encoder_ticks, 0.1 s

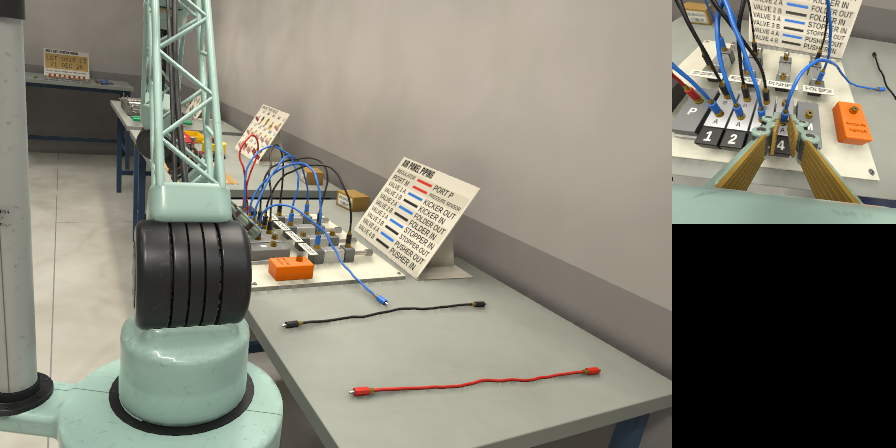R joints -23 37 121 -74 49 150, 741 36 85, 34 -64 -69, -89 -46 0, 17. Torso joints 19. Base. Camera -617 -176 534, 96 -1 -29, 3 -99 13
1786,2473,3420,1201,2604,3760,17,19,0,0,2048

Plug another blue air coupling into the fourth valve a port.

1786,2473,3420,1199,2604,3761,25,19,0,0,2048
